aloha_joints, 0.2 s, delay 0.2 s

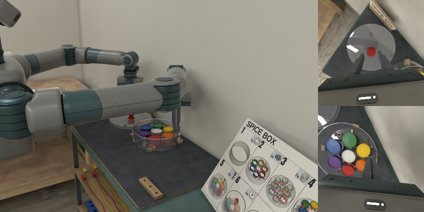R joints 92 14 -94 68 -89 86 2, 735 -60 73, 4 0 -100, 79 -62 4, 4. L joints 91 40 -90 91 -90 90 -79, 662 250 82, 0 0 -100, 77 -64 0, 54. Torso joints 671. Base. Camera 5 -1057 646, 50 79 -35, 85 -53 2
[1.582, 0.700, -1.567, 1.592, -1.568, 1.578, -1.378, 0.42, 1.609, 0.248, -1.646, 1.191, -1.553, 1.495, 0.037, 0.03, 0.671, 0.000, 0.000, 0.000]

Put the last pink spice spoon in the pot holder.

[1.520, 0.695, -1.586, 1.580, -1.617, 1.521, -1.383, 0.42, 1.603, 0.249, -1.648, 1.194, -1.558, 1.489, 0.040, 0.00, 0.671, 0.000, 0.000, 0.000]
